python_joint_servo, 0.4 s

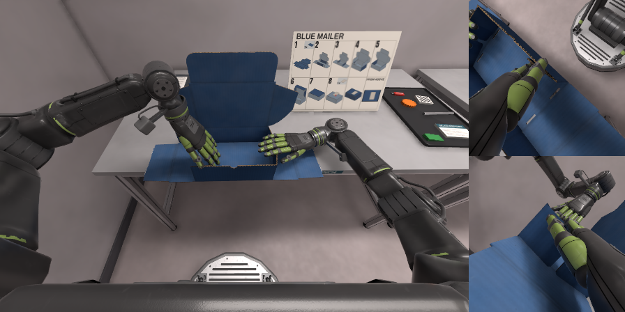R joints 44 36 -42 65 127 -92 -96, 454 -151 818, -14 62 -77, -27 73 63, 31, tips 55 104 74, 27 146 93, 5 153 101, -17 144 98, -40 123 84. L joints 82 39 -76 105 92 -93 -36, 422 154 903, 9 46 -88, 17 87 47, 29, tips 56 -104 74, 27 -144 97, 5 -153 102, -18 -147 96, -40 -123 85. Torso joints 348. Base. Head 0 52. Camera 96 0 1309, 61 0 -79, 0 -100 0
right.servo_j([0.773, 0.633, -0.732, 1.130, 2.225, -1.609, -1.677])
right.gripper.move(0.031)
right.move_thumb(0.055, 0.104, 0.074)
right.move_index(0.027, 0.146, 0.093)
right.move_middle(0.005, 0.153, 0.101)
right.move_ring(-0.017, 0.144, 0.098)
right.move_little(-0.040, 0.123, 0.084)
left.servo_j([1.435, 0.686, -1.331, 1.840, 1.600, -1.618, -0.621])
left.gripper.move(0.029)
left.move_thumb(0.056, -0.104, 0.074)
left.move_index(0.027, -0.144, 0.097)
left.move_middle(0.005, -0.153, 0.102)
left.move_ring(-0.018, -0.147, 0.096)
left.move_little(-0.040, -0.123, 0.085)
torso.move(0.348)
base.move(0.000, 0.000, 0.000)
head.move(-0.001, 0.908)

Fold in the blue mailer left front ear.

right.servo_j([0.769, 0.625, -0.744, 1.114, 2.204, -1.605, -1.689])
right.gripper.move(0.027)
right.move_index(0.027, 0.136, 0.104)
right.move_middle(0.005, 0.153, 0.102)
right.move_little(-0.040, 0.121, 0.087)
left.servo_j([1.418, 0.715, -1.328, 1.760, 1.615, -1.573, -0.691])
left.move_thumb(0.056, -0.104, 0.075)
left.move_index(0.028, -0.144, 0.097)
torso.move(0.350)
